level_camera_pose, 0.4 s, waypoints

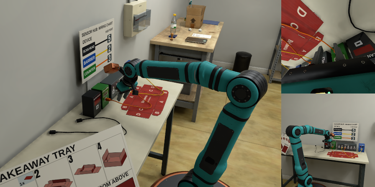R -72 675 1262, -27 91 30, -73 1 -69, 34. Base. Camera 767, 2 45 89, 100 -5 0
R482669566473591530427501431034 B500500500

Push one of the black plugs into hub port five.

R484672535482593531413500450034
